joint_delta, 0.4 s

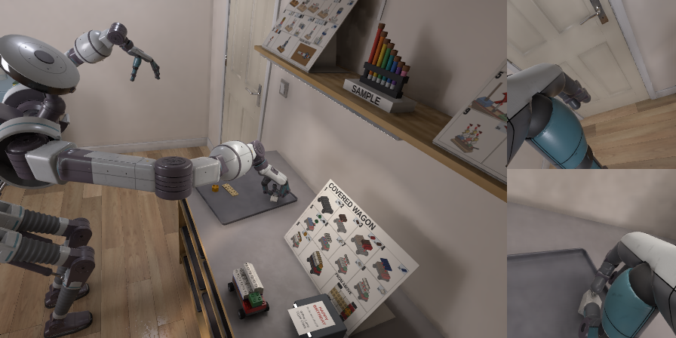R joints 131 42 -106 74 57 -73 86, 973 -390 25, 4 -4 -100, 70 -71 5, 7, tips 24 39 133, 27 78 136, 9 55 79. L joints 137 85 -66 118 83 -93 40, 600 481 329, 0 0 -100, -98 -18 0, 119, tips 21 14 152, 30 -130 154, 6 -130 154. Torso joints 284. Camera 269 -1279 866, 46 71 -53, 87 -47 11

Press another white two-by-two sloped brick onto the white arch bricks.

R504500504498502495494493t501506498i501495498m500500500
